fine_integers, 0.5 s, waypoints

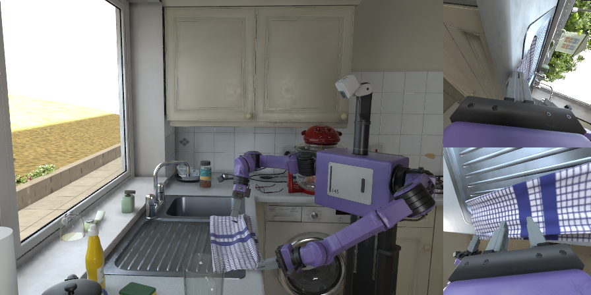R 490 -304 126, 35 9 -93, -61 -74 -30, 41. L 589 -55 26, 36 -84 -40, 16 -37 92, 2. Camera 1502 754 634, -66 -74 -15, -75 66 0
49003,-30386,12639,-27093,10257,-4378,4055,58912,-5491,2564,19526,4064,2629,180

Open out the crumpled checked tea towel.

60204,-21804,9798,-28900,10692,-4984,4455,57900,-4402,2618,19588,4036,2601,0
